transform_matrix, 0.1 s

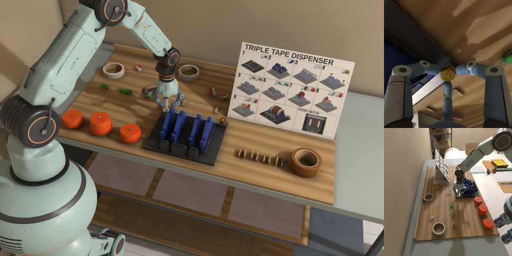R 457 -206 44, 0 1 -100, 96 29 0, 34, tips 0 -25 133, 21 13 133, -22 12 133. Base. Camera -607 -635 1035, 69 21 -69, 32 -95 3
matrix: -0.292 0.957 -0.005 0.457 0.957 0.292 0.007 -0.206 0.008 -0.002 -1.000 0.044; gripper: 0.034; thumb: 0.000 -0.025 0.133; index: 0.021 0.013 0.133; middle: -0.022 0.012 0.133
base: 0.000 0.000 0.000

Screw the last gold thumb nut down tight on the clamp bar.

matrix: -0.291 0.957 -0.005 0.456 0.957 0.291 0.006 -0.206 0.007 -0.003 -1.000 0.044; gripper: 0.032; thumb: 0.000 -0.022 0.133; index: 0.019 0.012 0.133; middle: -0.020 0.011 0.133
